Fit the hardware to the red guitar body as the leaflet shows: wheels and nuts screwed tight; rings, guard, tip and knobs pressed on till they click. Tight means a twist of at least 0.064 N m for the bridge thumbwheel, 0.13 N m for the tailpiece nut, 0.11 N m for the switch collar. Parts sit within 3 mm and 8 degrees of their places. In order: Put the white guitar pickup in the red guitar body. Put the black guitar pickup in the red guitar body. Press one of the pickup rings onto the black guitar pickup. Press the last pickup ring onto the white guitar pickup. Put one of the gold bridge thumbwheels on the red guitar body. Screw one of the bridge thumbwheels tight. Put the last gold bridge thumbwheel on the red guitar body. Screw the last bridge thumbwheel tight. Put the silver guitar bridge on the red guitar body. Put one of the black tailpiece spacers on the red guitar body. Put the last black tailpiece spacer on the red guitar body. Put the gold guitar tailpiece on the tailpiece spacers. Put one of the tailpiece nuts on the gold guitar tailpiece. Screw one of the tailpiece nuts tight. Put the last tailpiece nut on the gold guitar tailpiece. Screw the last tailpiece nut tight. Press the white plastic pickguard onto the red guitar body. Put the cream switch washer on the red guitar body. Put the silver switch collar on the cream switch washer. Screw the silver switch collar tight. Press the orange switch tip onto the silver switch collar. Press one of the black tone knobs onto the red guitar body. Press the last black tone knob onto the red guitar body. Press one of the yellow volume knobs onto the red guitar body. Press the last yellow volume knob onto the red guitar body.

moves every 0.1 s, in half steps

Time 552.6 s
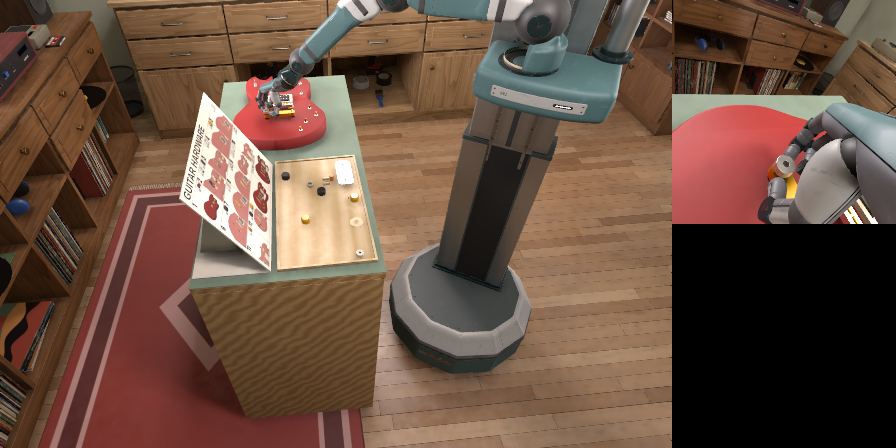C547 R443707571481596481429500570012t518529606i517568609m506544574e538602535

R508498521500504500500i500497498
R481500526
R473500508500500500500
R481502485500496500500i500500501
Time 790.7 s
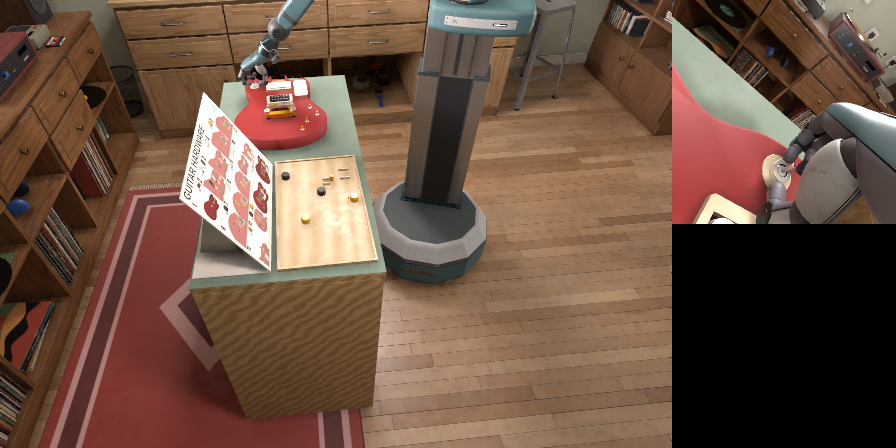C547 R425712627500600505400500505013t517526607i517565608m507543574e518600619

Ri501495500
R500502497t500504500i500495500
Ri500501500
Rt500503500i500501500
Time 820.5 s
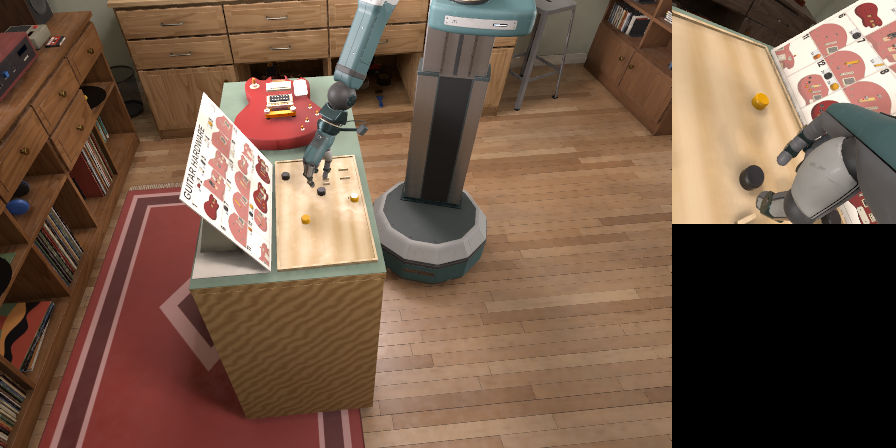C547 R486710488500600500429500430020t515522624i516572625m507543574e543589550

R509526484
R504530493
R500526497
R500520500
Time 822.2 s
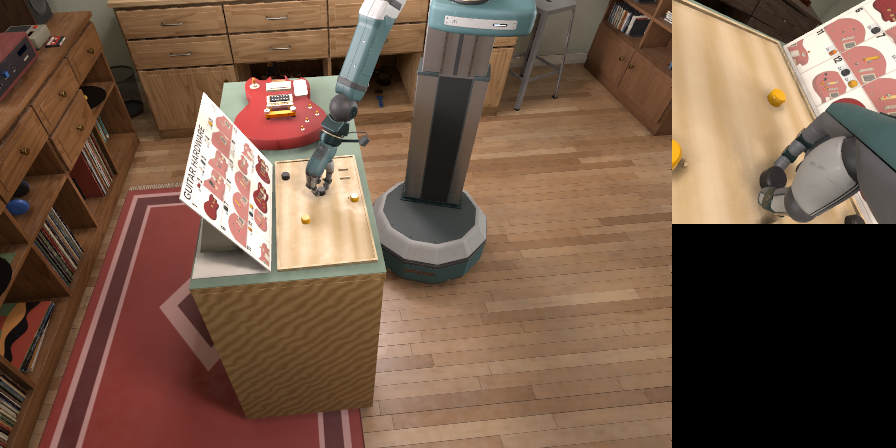C547 R487717486500600500429500429012t515527624i516563625m507543574e543595548

Rt501513497i502488497
Rm500500497
Rt501512497m500500497
Rm500500497
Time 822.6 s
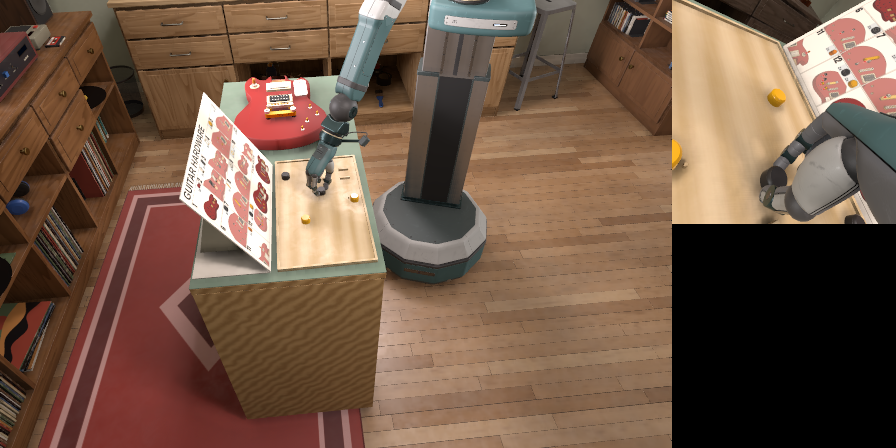C547 R487717486500600500429500429009t515529624i516562625m507543570e543595548

Rm500500497
Rt502512497m500500497
hold
Rm500500497
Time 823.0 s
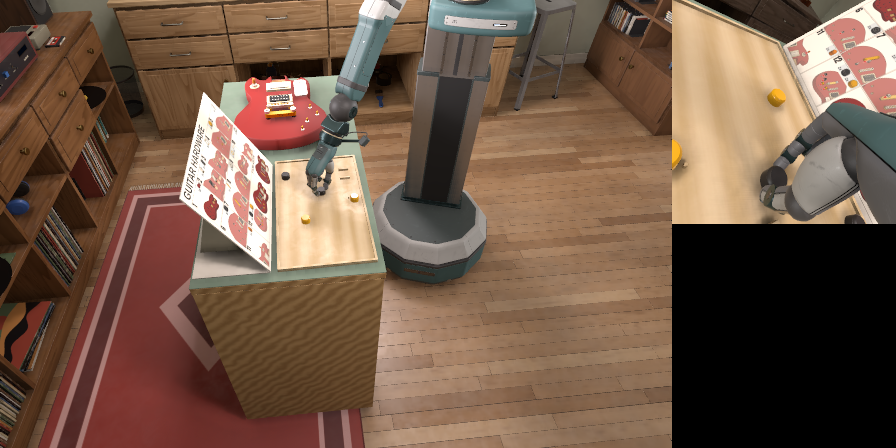C547 R487717486500600500429500429009t515529624i516562625m507544566e543595548

R500496500
R499480507
R496462519500502500500m500501498
R488458549500508500500
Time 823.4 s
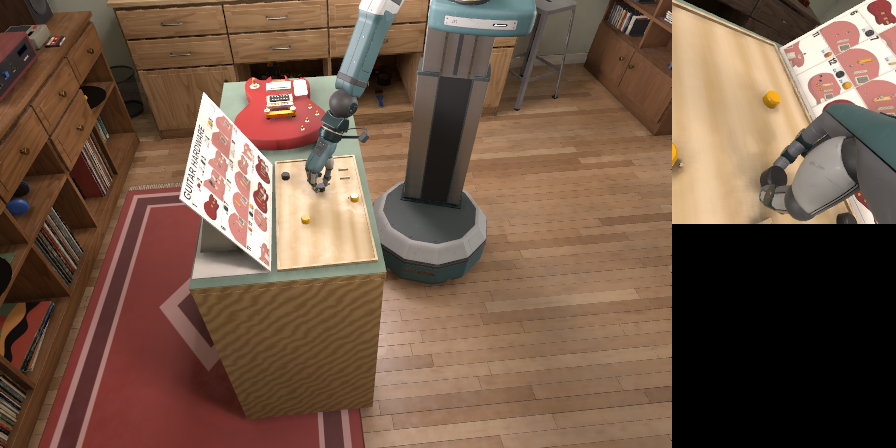C547 R487713488500600500429500429009t515529624i516562625m507544564e543591549

R482464579500512500500
R476474597500514500500
R473480603500516500500
R473486606501518499500
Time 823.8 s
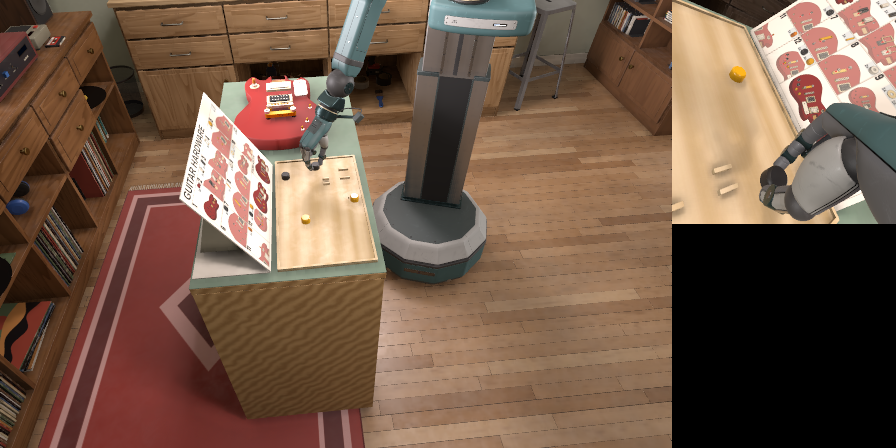C547 R483707506500600500422499437009t515529624i516562625m507545563e540581557

R475488607501518499500
R473490609500518500500
R472488607500520500500
R472488607501520499500
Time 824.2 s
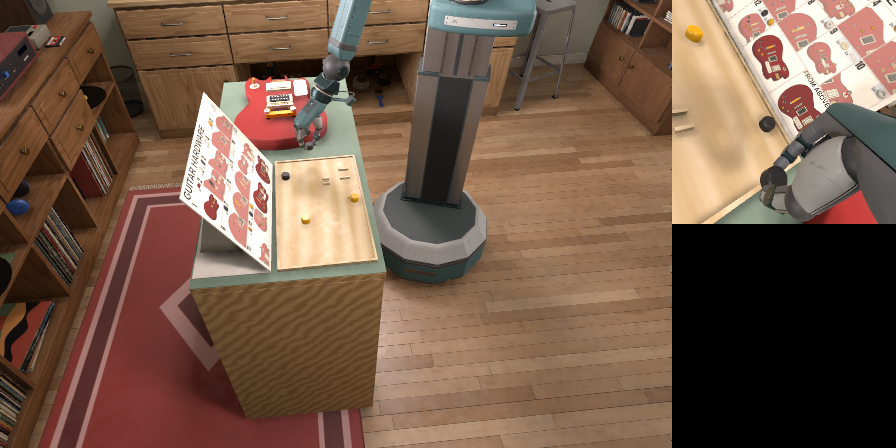C547 R477705527500600499415499448009t515529624i516562625m507545563e535574567

R472488607501520499500
R474490602500518500500
R478490591500518500500
R483492569500514500500
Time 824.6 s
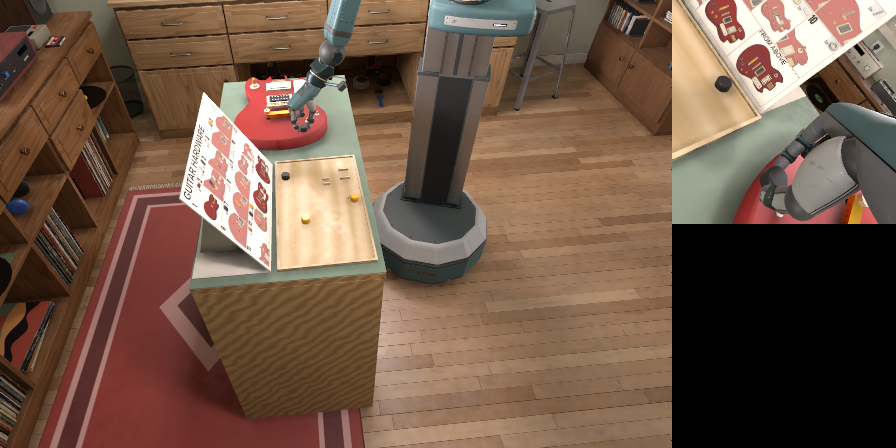C547 R473703545500600499409500459009t515529624i516562625m507545563e532570577

R488494549500508500500
R494498527
hold
R499500501501500499500
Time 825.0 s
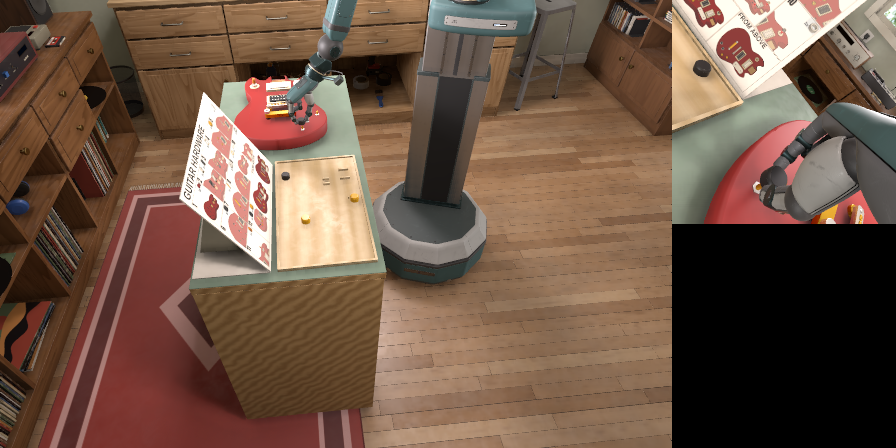C547 R471702554500600500407500464009t515529624i516562625m507545563e531569581

hold
R500500500500500500500
hold
Rt503512497
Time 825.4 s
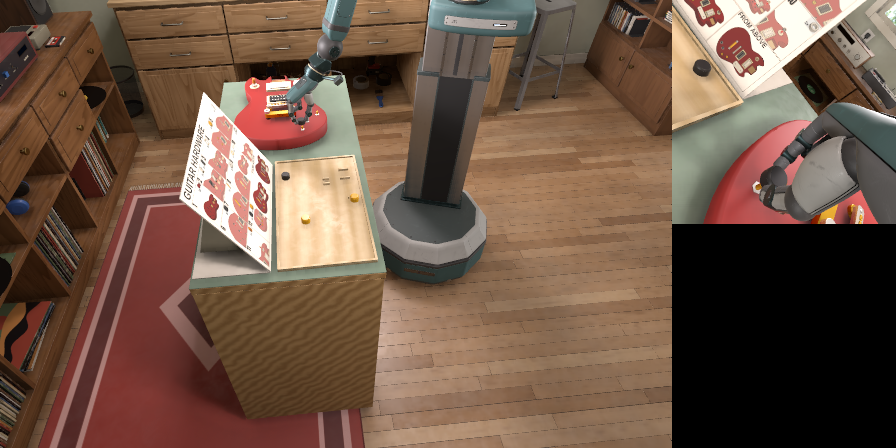C547 R471702554500600500407500464009t515529624i516562625m507545563e531569581

R500502500
R503506500500498503500
R506512500502496504500
R504518498502496504500
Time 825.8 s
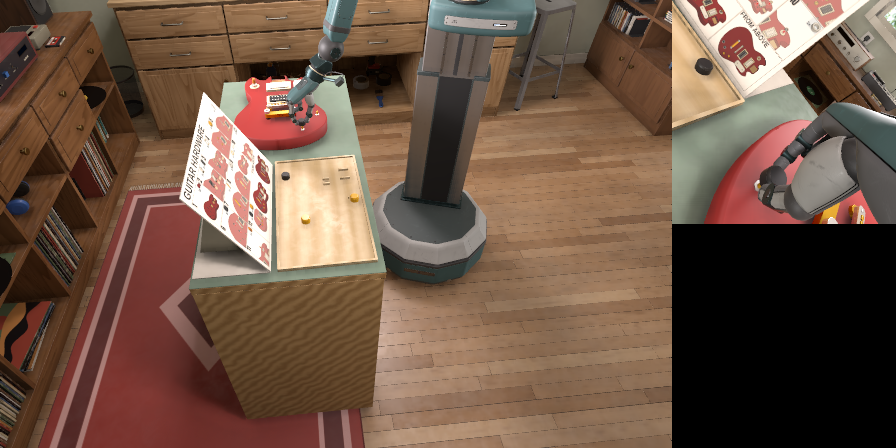C547 R471703554499600500407499463009t517529624i516562625m507545563e531570581

R501518499
R500510500
hold
hold
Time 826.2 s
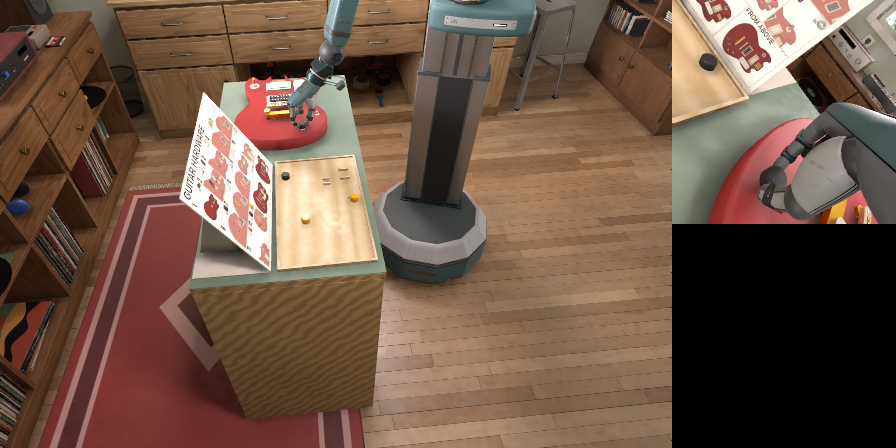C547 R471705553498600501408498462009t517529624i516562625m507545563e530572580

R500500500
R500502500
R500508500501498501500
R500514500
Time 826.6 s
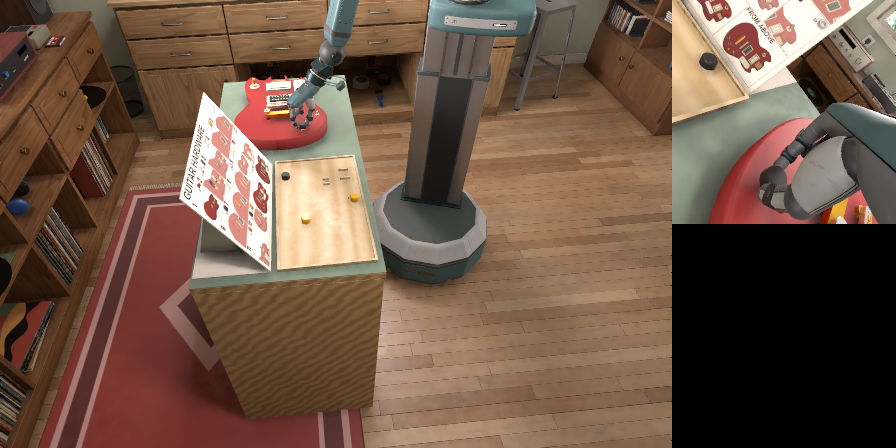C547 R472706554497600501408498461009t517529624i516562625m507545563e530573580

R500514500501498501500
R500512500
hold
hold
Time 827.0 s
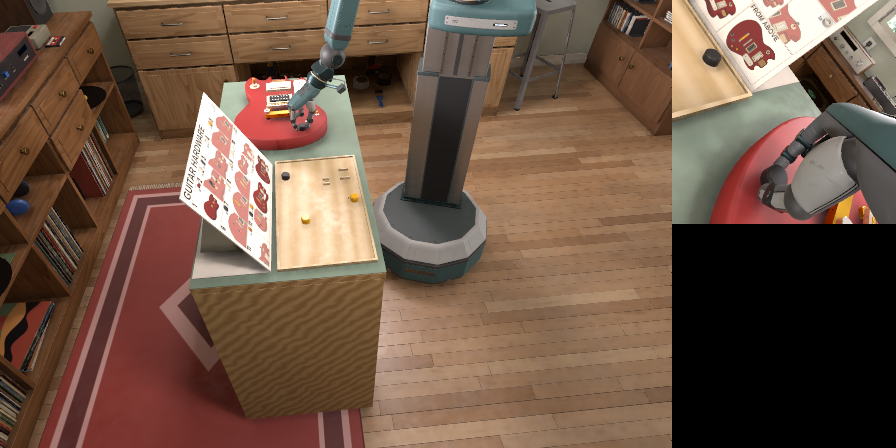C547 R471708554496600501408497460009t517529624i516562625m507545563e529574580

hold
R500500500
R500494500t500511497
hold
hold
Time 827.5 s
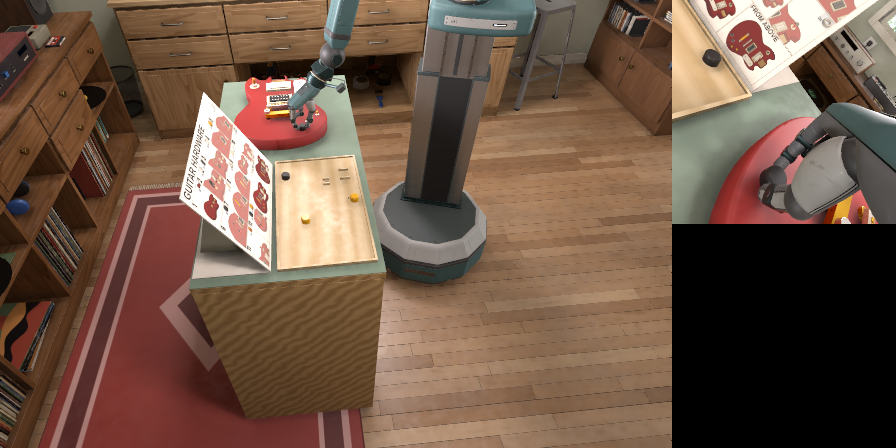C547 R471707554497600501408498460009t517529624i516563625m507545563e529574580

hold
Rt500509498i501491498
Rt500503499i500497499
Rt500499500i500501500
Rt500497500i500503500
Rt500495500i500505500
Rt499495500i500506500m500499505
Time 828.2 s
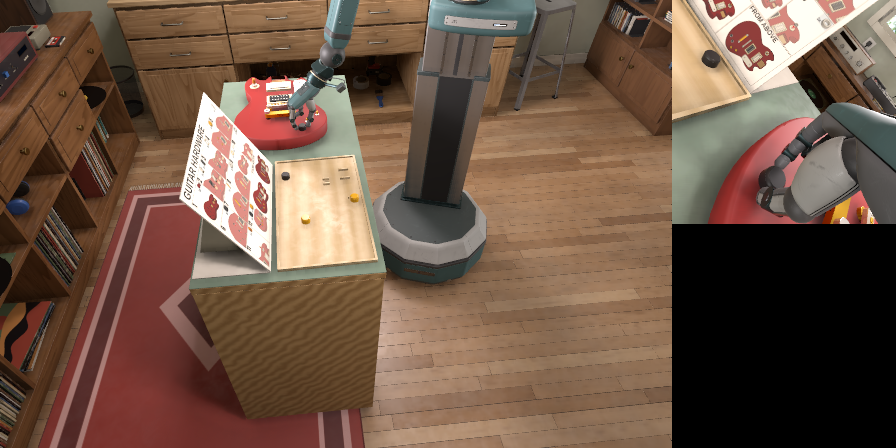C547 R471707554497600501408497461016t516525624i516567625m507544563e529573580

Rt499497500m500499506
Rt499499500i499502500m499500507
Rm499500506
Rm500500505
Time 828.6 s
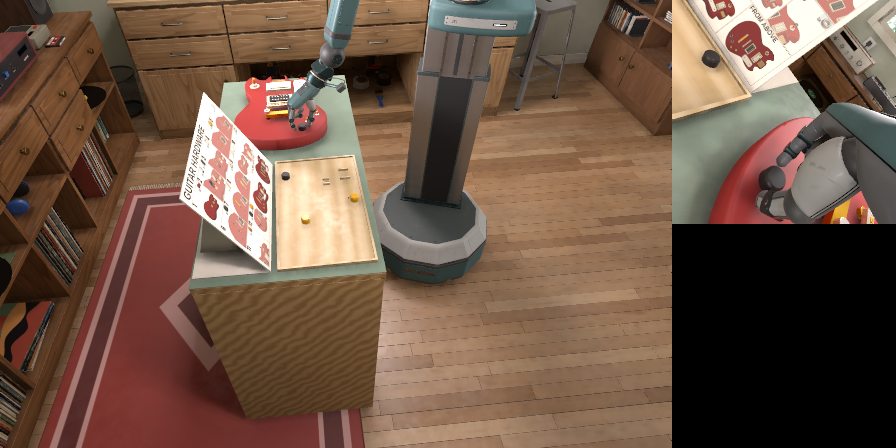C547 R471707554497600501408497461019t516523624i515570626m506543571e529573580

Rm500500502
Rm500500502
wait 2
R498480496501498501500t500499500i500501500
R497462486503494503500
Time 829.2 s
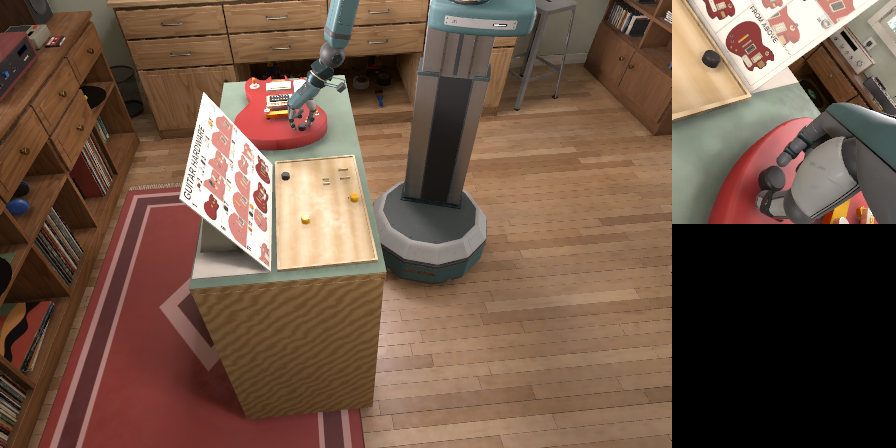C547 R471706553496600502408497460019t515523624i515570626m506543574e530573580

R491468459507484504500
R485488434510474504500
R480504419514468505500
R478510415513468507500
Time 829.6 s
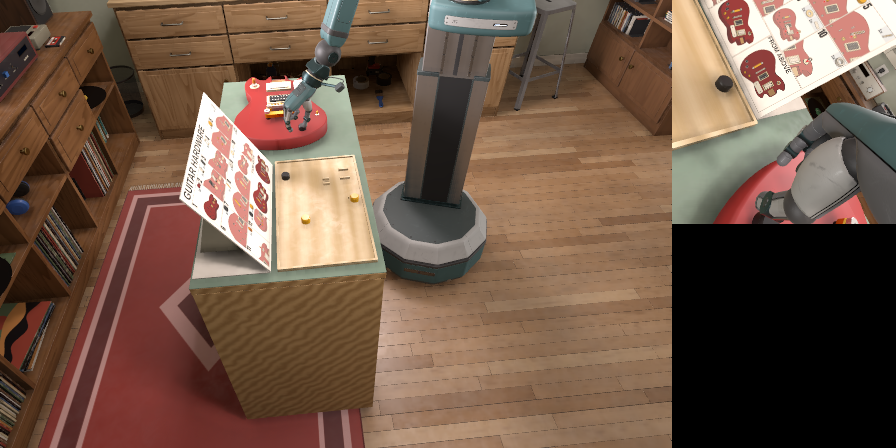C547 R468702542493599508416498446020t515522624i515571626m506543574e532572575

R481516414512468508500
R482518413513468509500
R481520412512468511500
R479520410510468512500
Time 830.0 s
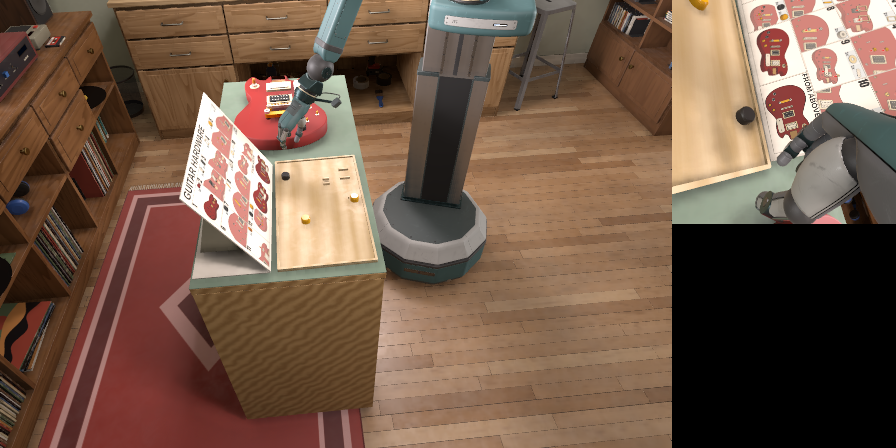C547 R463705525484598514431499428020t515522624i515571626m506543574e533581567

R481518414510470512500
R484518420509472511500
R489514438507480510500
R493510458505486507500
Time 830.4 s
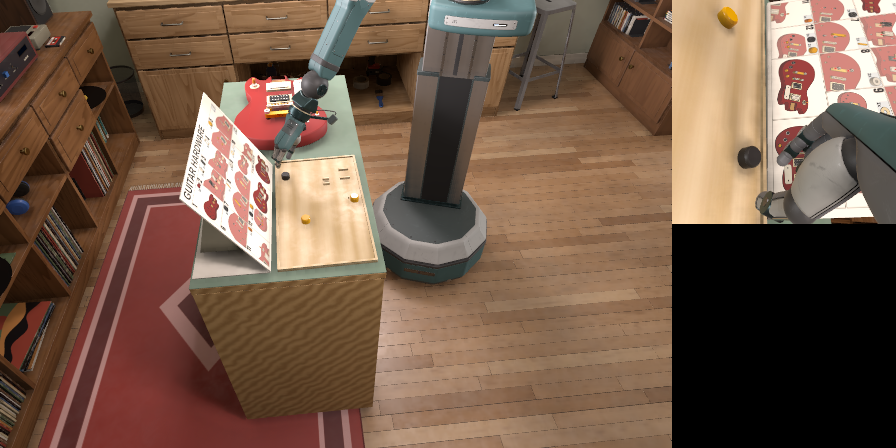C547 R459709509474595517446501416020t515522624i515571626m506543574e534592560

R496502478
hold
R500498497499500501500
hold
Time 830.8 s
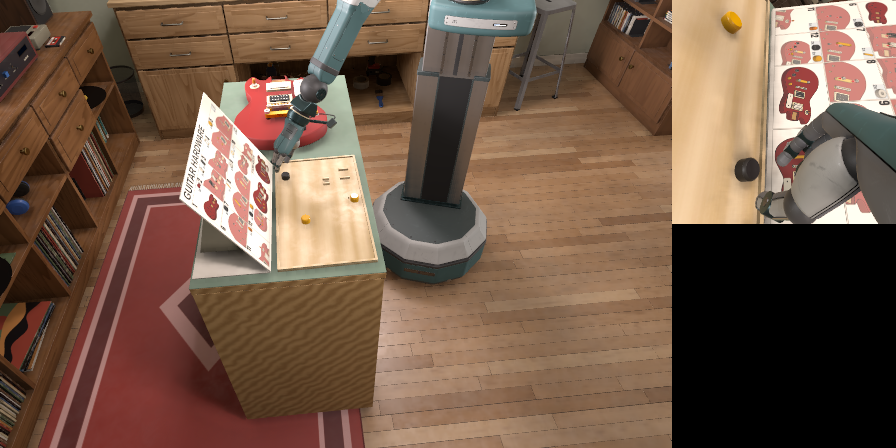C547 R459709507472595517449500414020t515522624i515571626m506543574e534594559

hold
R507508493500498500500
R512516484500496500500
R511526485
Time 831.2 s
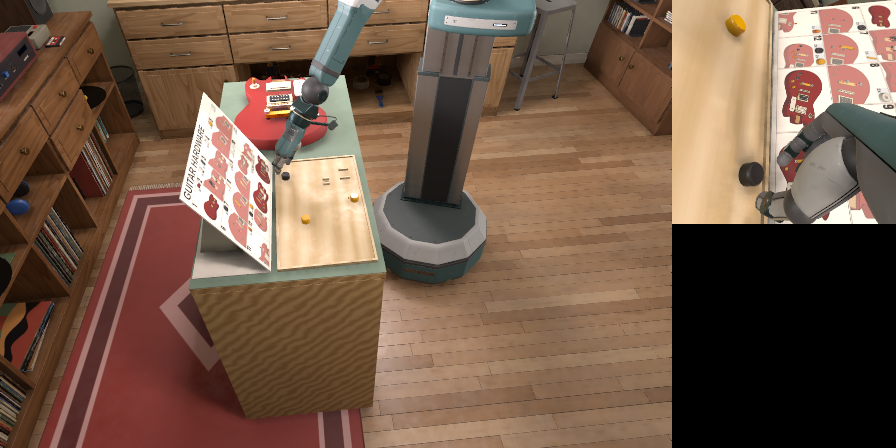C547 R460711505472594517450500414020t515522624i515571626m506543574e535595559

R504530493
R501526499
R501520499
R501512499
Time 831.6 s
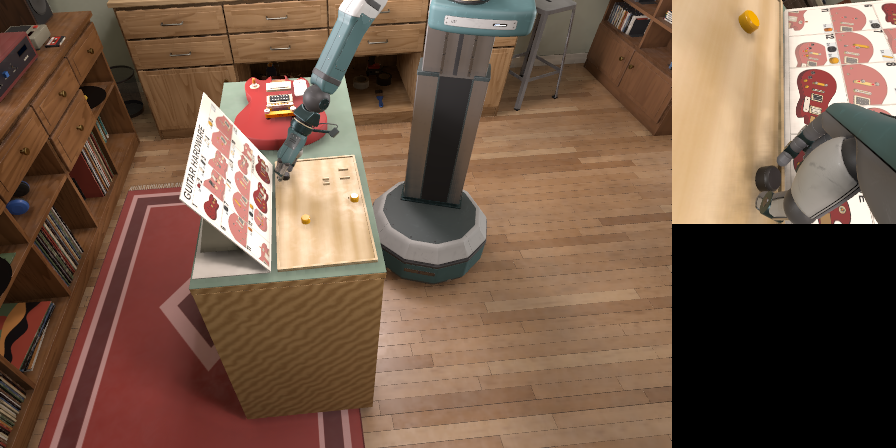C547 R460716504472595516450500413020t515522624i515571626m506543574e534600558

hold
hold
hold
Rt500505500i500494500
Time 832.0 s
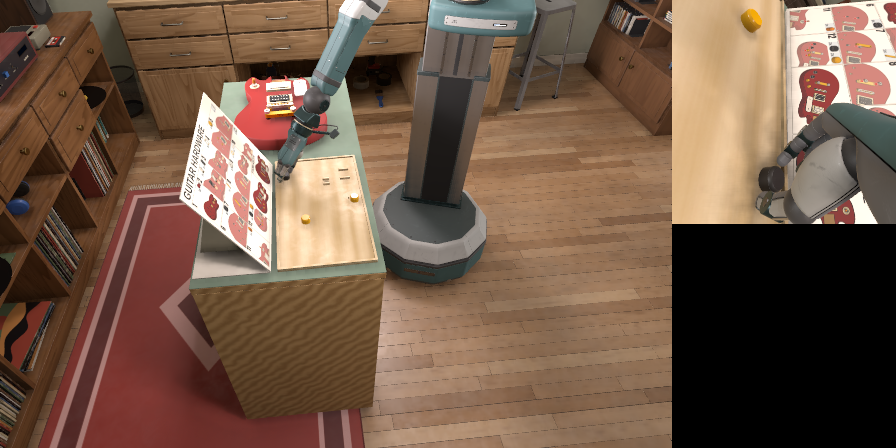C547 R461717504472595516450500413020t515522624i515571626m506543574e534601558

hold
Ri500494500
Rt500504500i500494500
Ri500494500
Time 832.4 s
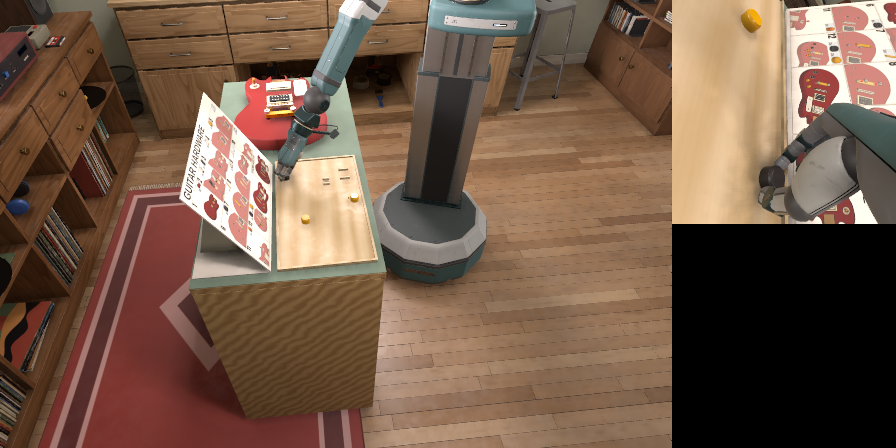C547 R461717504472595516450500413011t516527624i515564626m506543574e534601558

Rt499504500i500494500
Rt500503499i501495498
Rt501509498i502491497m500500497
Rt501513496i502487495
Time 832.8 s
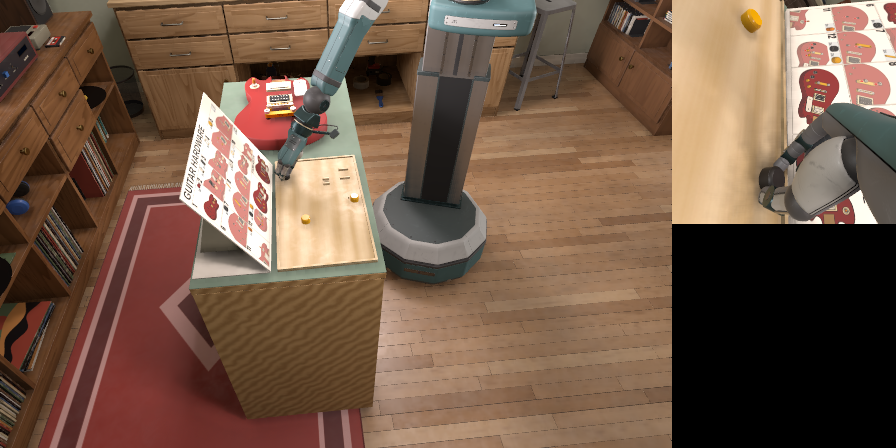C547 R461717504472595516450500413010t515528624i516561625m506543573e534601558

Ri501489496m500500497
Rt501514496i501487496m500500497
Rm500500497
Ri502487496m500500497
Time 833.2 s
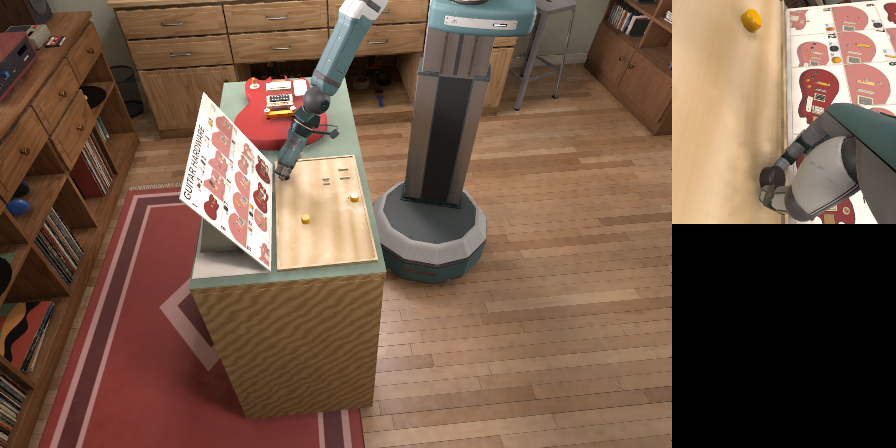C547 R461717504472595516450500413009t515529624i515562625m506544569e534601558

R500488503
R502468504m500500497
R505454521500502500500
R512448549500506500500
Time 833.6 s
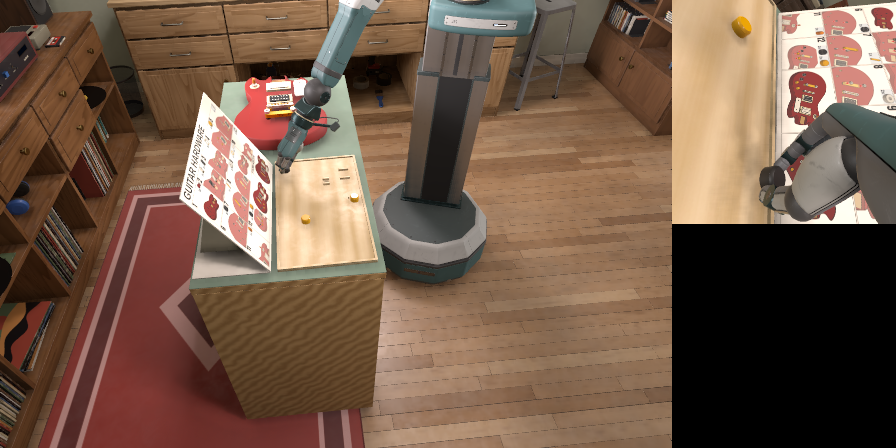C547 R461711507472594517449500414009t515529624i515562625m506544566e535595559

R517454576500508500500m500500497
R519464591500510500500
R521476595501512499500
R521482598501514499500t502513497m500501499
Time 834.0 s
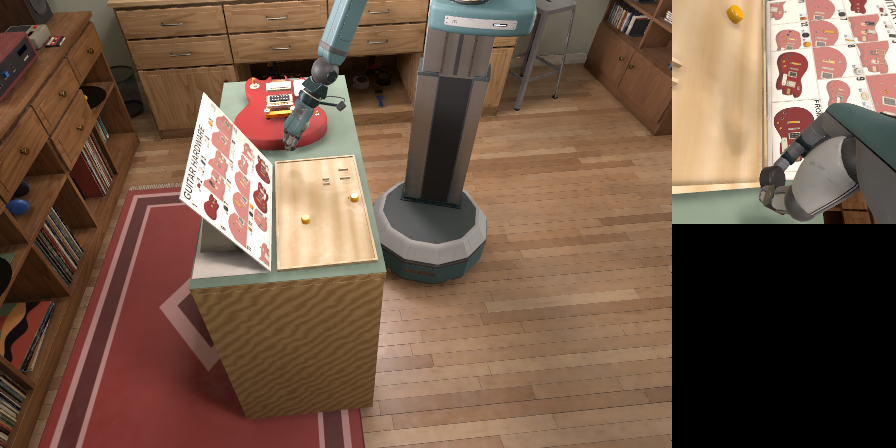C547 R466704525473594518443499418009t515529624i515562625m506544563e534580565

R521484601501514499500
R521484601501514499500
R521484601500514500500
R521486601500516500500
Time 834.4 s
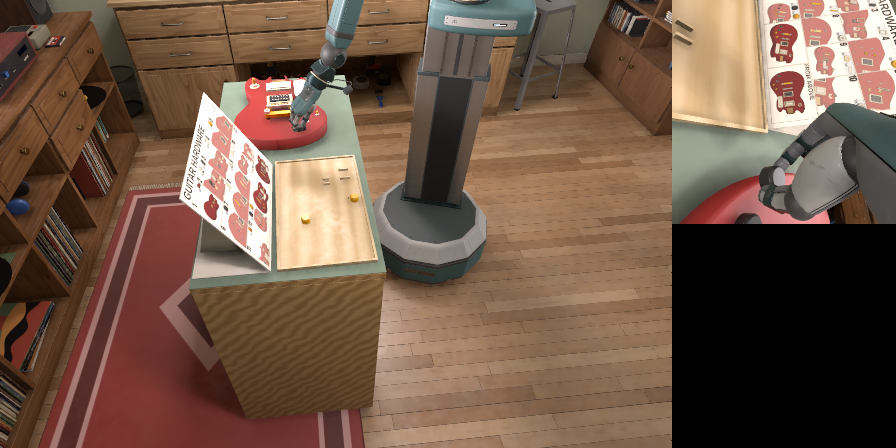C547 R471700545475594521435499424009t516529624i515562625m506545563e534571574

R520492600501516499500
R519498594501516499500
R516506577500512500500
R511516553500508500500
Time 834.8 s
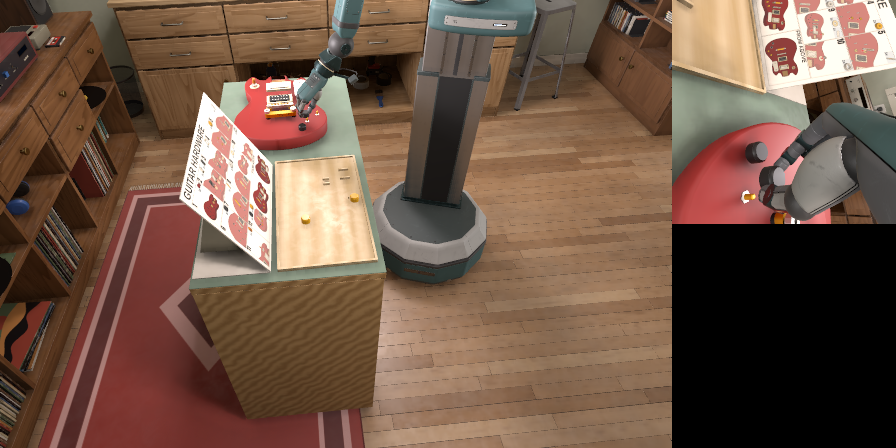C547 R475700562477595523428499431009t516529624i515562625m506545563e532566582

R504518531501504499500
hold
hold
R500500503500500500500
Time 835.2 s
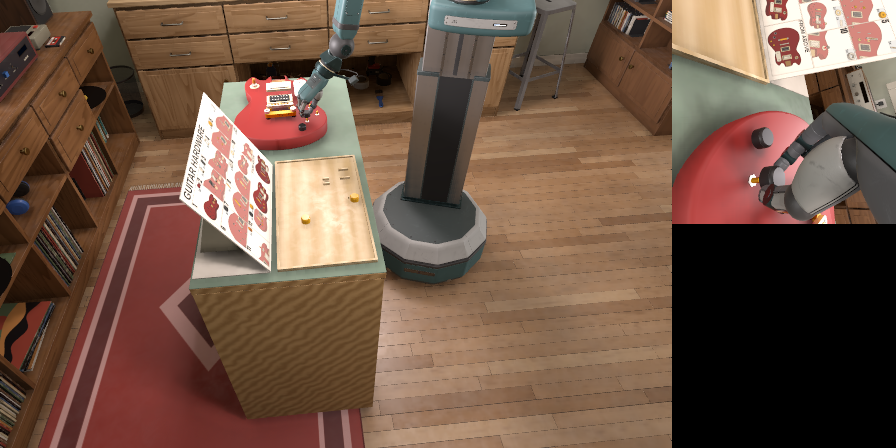C547 R475702565478595524427500432009t516529624i515562625m506545563e531567583

hold
R500500500
hold
R501504499500498503500
R501510499500496506500
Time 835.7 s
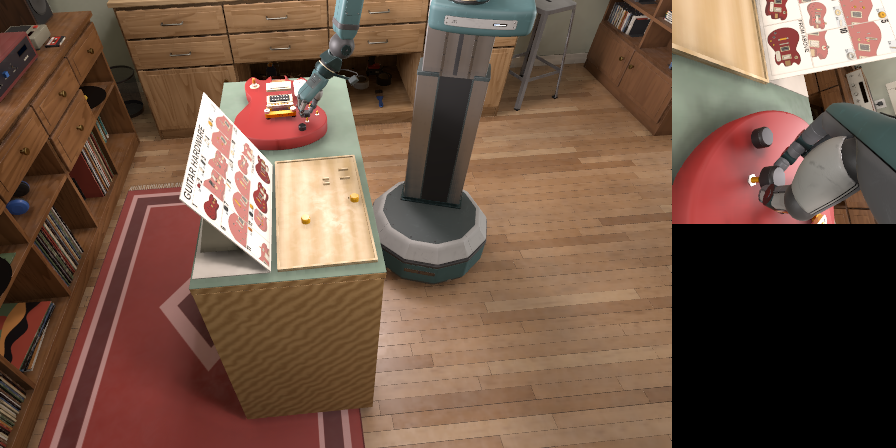C547 R475703565477594524427500432009t516529624i515562625m506545563e531568583

R501514499500496506500
R500514500
R500512500
R500506500500500500500
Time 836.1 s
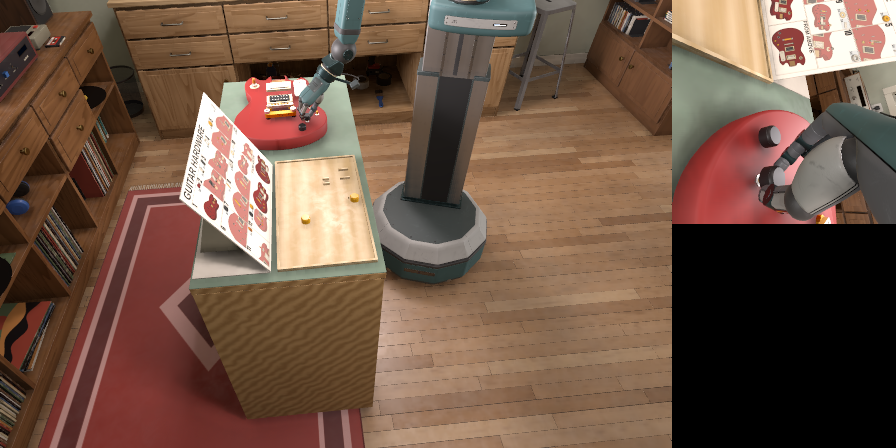C547 R475705565474594524428498431009t516529624i515562625m506545563e530571583

hold
hold
R500506500501498501500
R500514500502498504500
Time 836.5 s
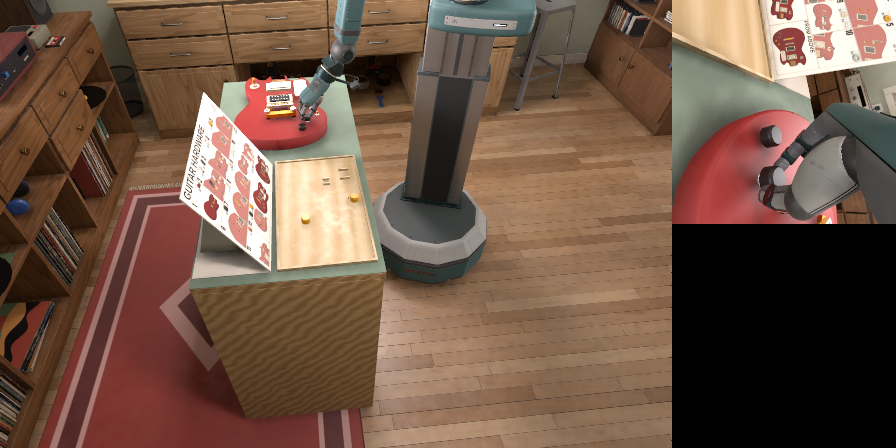C547 R475706564474593524428498430009t516529624i515562625m506545563e529571583

R500516500500498503500
R500514500
hold
hold
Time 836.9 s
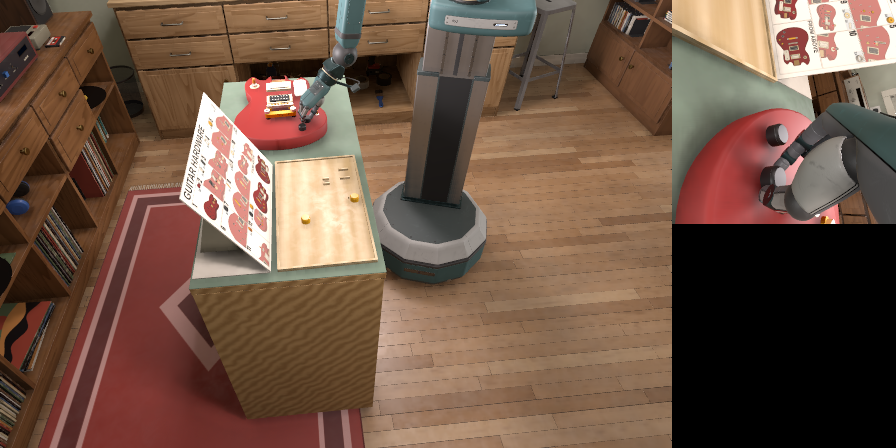C547 R475708565472593524429497430009t516529624i515561625m506545563e529573582

hold
R500502500
R500496500
R500496500
hold
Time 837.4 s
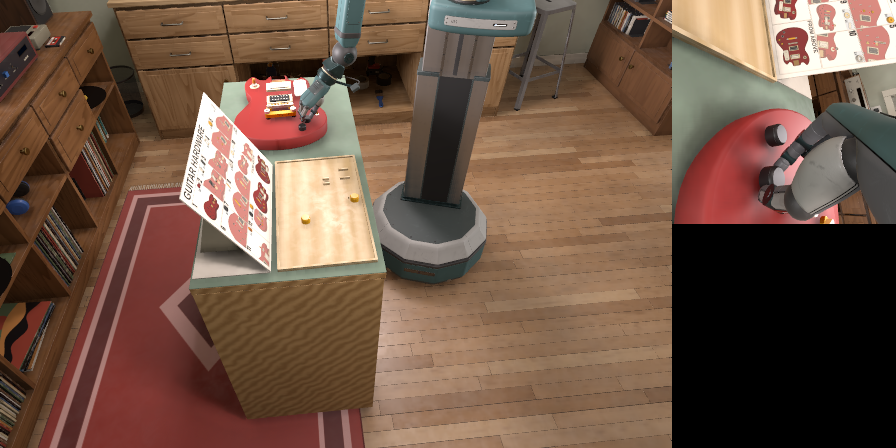C547 R475707565473593524429497430010t516528624i515561625m506545563e529572582

hold
Rt500507498i501494498
Rt500499500i500499500
Rt500498500i500502500
Rt500496500i500504500
R500498500t500494500i500508500m500500502
Ri500508500m500500504
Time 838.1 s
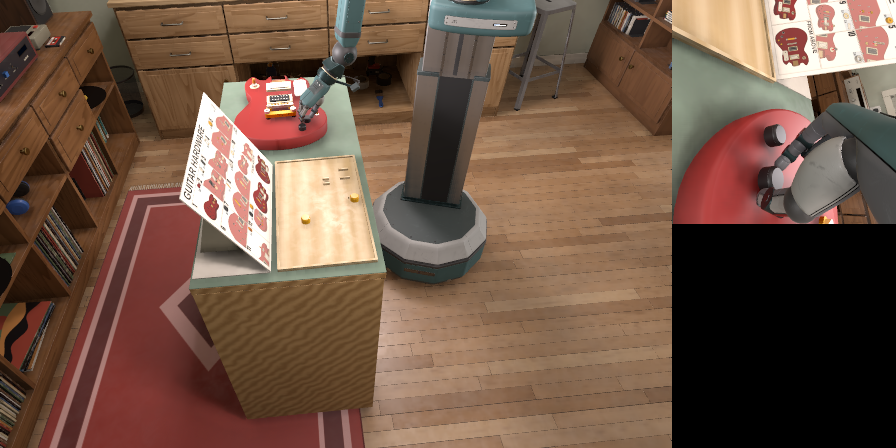C547 R475707564473593524429497430016t516524624i515566626m506545563e529572582

Rt500499500i500504500m500499504
Rm500500506
Rm500500506
Rt499501500m500500506
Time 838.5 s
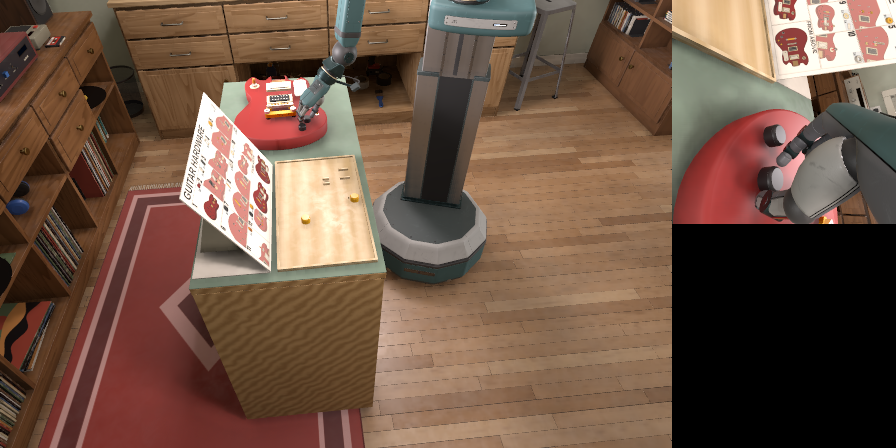C547 R475707564473593524429497430020t516522624i515570626m507544569e529572582

Rm500499504
Rm500500502
hold
hold
R500480494499500499500t500499500i500501500
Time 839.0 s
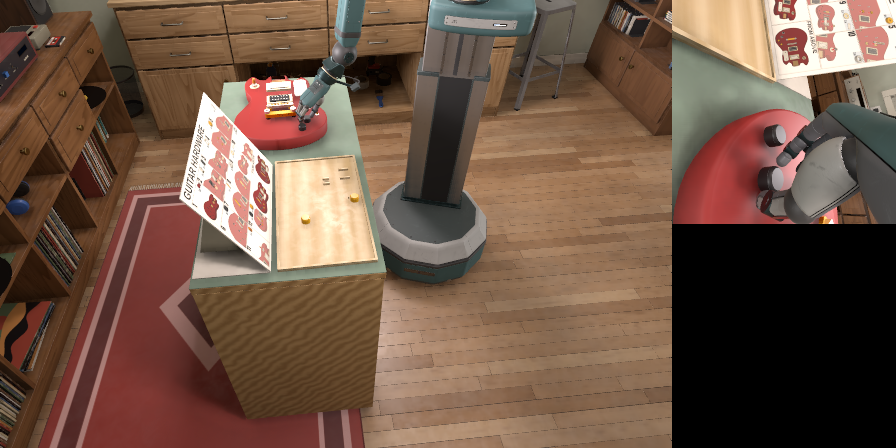C547 R475707564473593524429497430019t515523624i515570626m507544574e529572582

R499460483497502497500
R499462450490506491500
R500478418484510482500
R499494398478514480500
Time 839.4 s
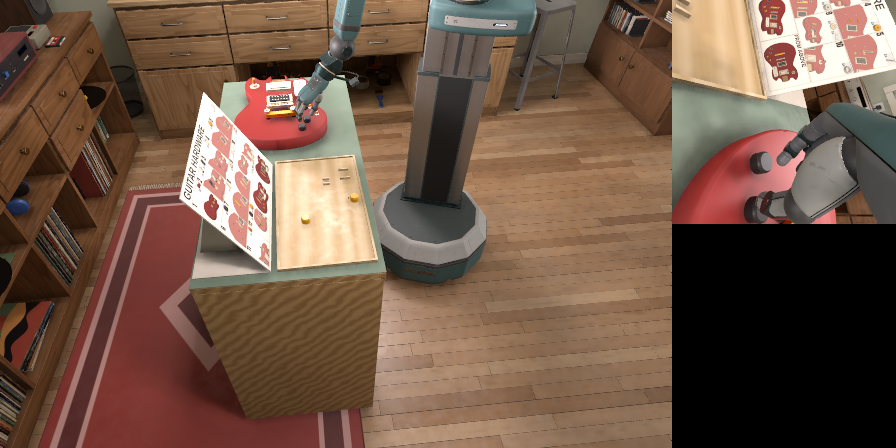C547 R475701555480596519426497433020t515522624i515571626m507544574e533567579

R499502392478516480500
R500508391477518481500
R500508391478518482500
R503512391478518485500
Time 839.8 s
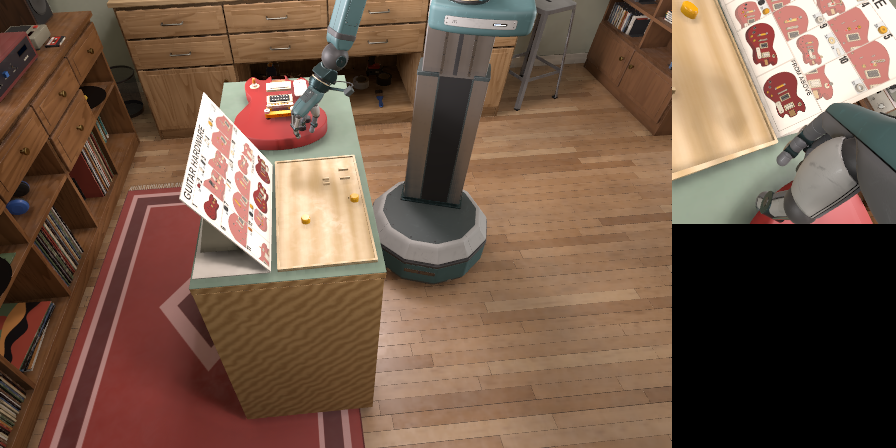C547 R475702533495600505418499443020t515522624i515571626m507544574e535572570

R503512391477518487500
R503512394477520487500
R503510394477520487500
R501510392475520488500
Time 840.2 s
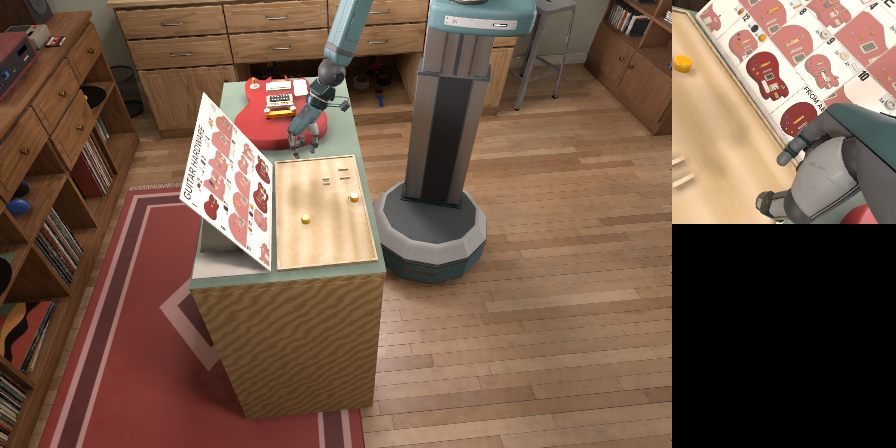C547 R476704511505599489411499455020t515522624i515571626m507544574e537580561

R503512394474520490500
R503512394473520488500
R504512395471522490500
R503512397470520491500
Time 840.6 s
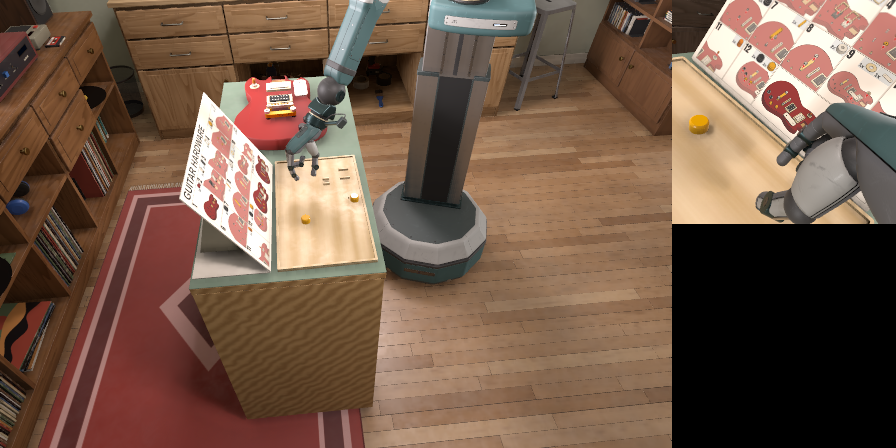C547 R476707488510595470405500468020t515522624i515571626m507544574e540590553

R505514401469520493500
R503514408469518493500
R502512418470516494500
R502508436476512497500
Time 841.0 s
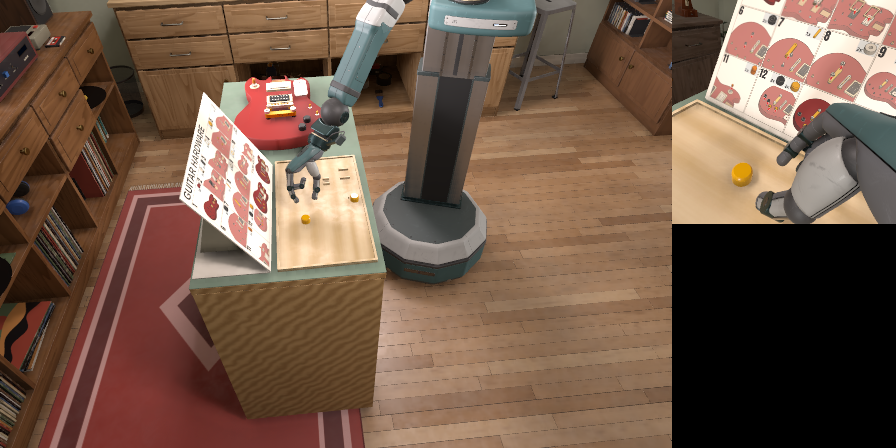C547 R477709468510586450402501481020t515522624i515571626m507544574e543604548

R501506457483508498500
R501502479490504499500
hold
hold
